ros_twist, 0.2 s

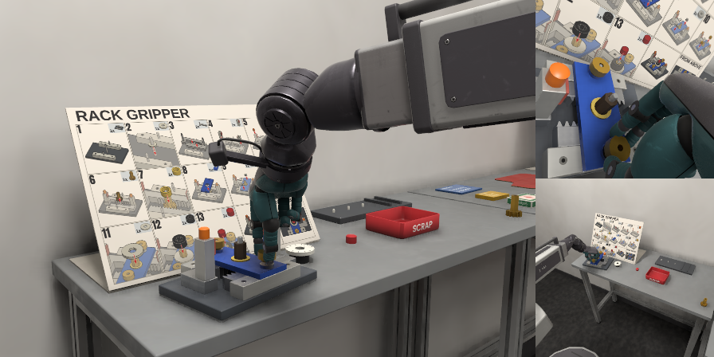R 648 23 69, -1 0 -100, 82 -57 0, 17, tips 15 28 121, 24 60 122, 6 61 122, -8 29 71, -16 31 62. Camera 165 490 280, 71 -69 -16, -70 -72 -1

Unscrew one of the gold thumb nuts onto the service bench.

twist: {linear: {x: 0.001, y: -0.001, z: 0.009}, angular: {x: 0.00, y: 0.00, z: 0.08}}
gripper: {position: 0.002}
thumb: {thumb_x: 0.000, thumb_y: 0.000, thumb_z: 0.000}
index: {index_x: 0.000, index_y: 0.000, index_z: 0.000}
middle: {middle_x: 0.000, middle_y: 0.000, middle_z: 0.000}
ring: {ring_x: 0.001, ring_y: -0.004, ring_z: -0.012}
little: {little_x: -0.003, little_y: -0.001, little_z: -0.008}
